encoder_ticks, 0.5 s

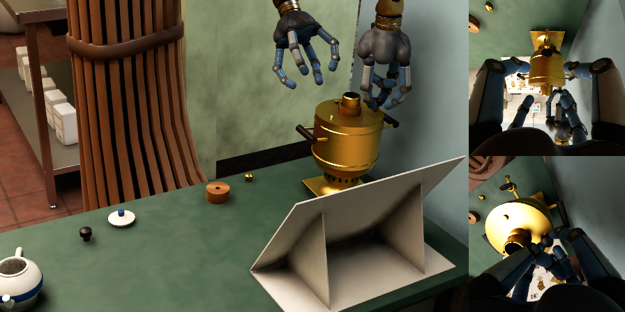R joints -48 45 52 59 -34 -91 8, 743 49 274, 0 0 -100, 100 -5 0, 0, tips 0 34 120, 21 -1 181, 0 32 178, -21 2 180. L joints 4 -25 -13 121 12 -51 -69, 527 81 268, 66 -32 -68, -14 84 -53, 95, tips 0 57 179, 57 0 178, 0 -57 179, -57 0 179. Torso joints 623. Base. Camera 1418 -1290 908, -56 67 -48, 76 65 3
1504,2565,2639,2722,1660,1013,2143,0,0,34,120,21,-1,181,0,32,178,-21,2,180,2097,1758,1905,3424,2189,1463,1265,95,0,57,179,57,0,178,0,-57,179,-57,0,179,623,0,0,2048

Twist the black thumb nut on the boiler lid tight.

1502,2563,2639,2724,1660,1013,2144,0,0,34,120,29,-1,181,0,32,178,-29,1,180,2097,1758,1905,3424,2190,1463,1265,95,0,57,179,57,0,178,0,-58,179,-57,0,179,623,0,0,2048
